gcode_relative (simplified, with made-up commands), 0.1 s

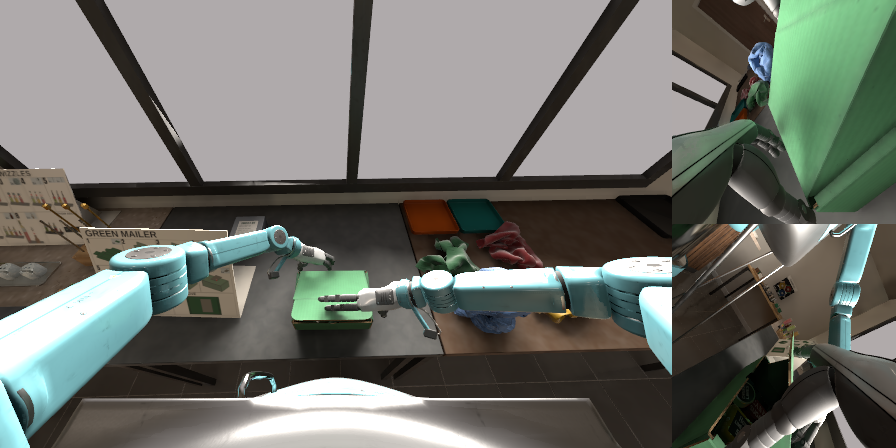R 329 -57 999, 28 35 -90, -11 94 33, 96, tips 40 -30 113, 25 135 107, 4 153 102. L 491 71 918, 17 1 -98, -8 100 0, 83, tips 15 3 125, 21 -96 126, 4 -96 125. Base. Head 0 49. Camera 95 0 1597, 66 0 -75, 0 -100 0

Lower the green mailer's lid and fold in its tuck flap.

T1 G91 G1 X0.3 Y0.0 Z-0.4 A0.1 B-0.2 C0.0 S96.0
T2 G91 G1 X0.0 Y0.0 Z0.0 A0.0 B0.0 C0.0 S83.4
